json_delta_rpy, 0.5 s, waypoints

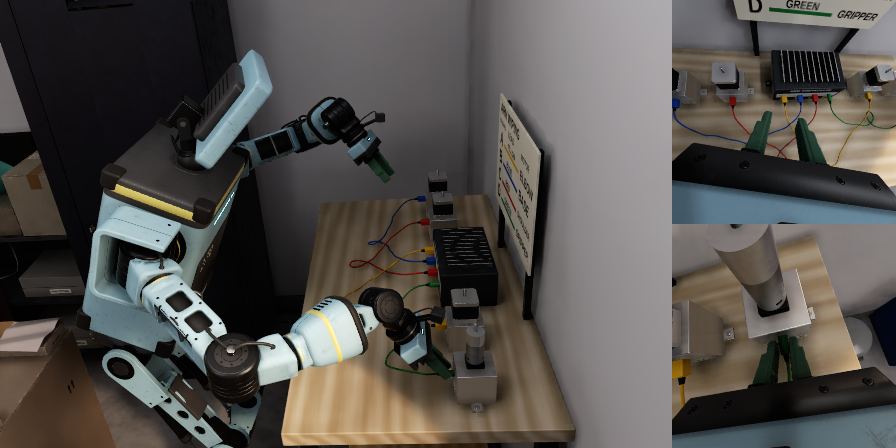R 678 -284 62, 60 2 -80, 4 -100 0, 16. L 543 247 270, 60 -14 -79, -21 -98 1, 34. Base. Camera 641 -1243 938, -15 87 -48, 99 12 -8

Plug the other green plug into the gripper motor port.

{"right": {"position": {"x": -1.9, "y": -0.6, "z": 1.0}, "rotation": {"roll": 0.0, "pitch": -0.1, "yaw": 0.0}, "grip": 0.27}, "left": {"position": {"x": -0.6, "y": -0.1, "z": 0.3}}, "base": {"forward": -0.4, "left": 0.0, "turn_left": 0.0}}
